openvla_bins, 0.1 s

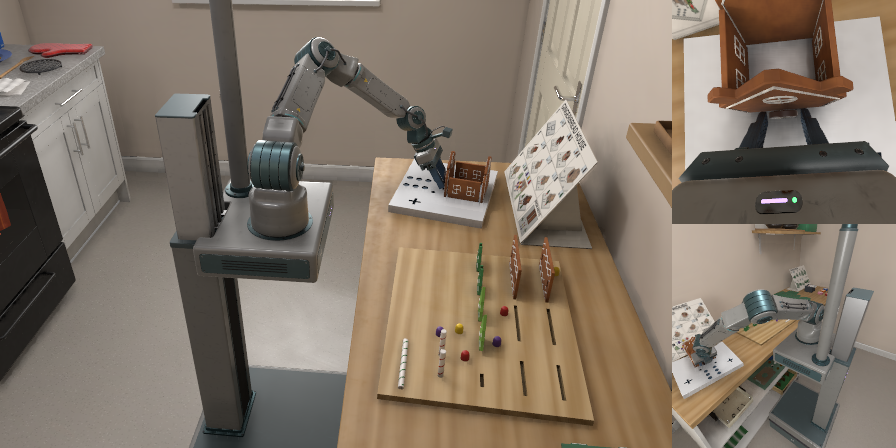R 334 -136 1913, 49 81 33, -35 52 -78, 46. Base. Camera 984, -1 -84 -55

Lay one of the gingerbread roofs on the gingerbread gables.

126 125 127 128 128 128 107 128 128 128
